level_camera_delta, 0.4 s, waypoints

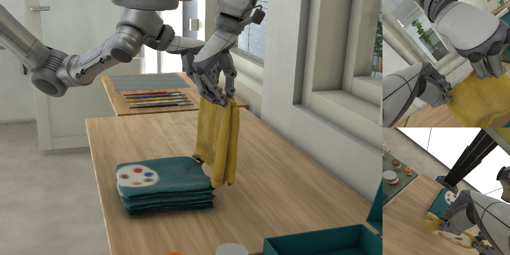R 74 281 999, 32 94 8, -92 33 -22, 2, tips 16 37 136, 25 53 135, 7 57 136, -11 53 132. L 45 281 1118, 32 95 7, -92 32 -22, 2, tips 16 -39 135, 27 -57 136, 6 -58 137, -11 -52 132. Base. Camera 532, 0 33 94, 100 -1 0

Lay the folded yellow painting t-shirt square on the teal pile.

R389541465502497490498t504529489i497487495m500492497r500499499 L387540465503497489498t504473490i496513495m500511495r500500500 B500500500
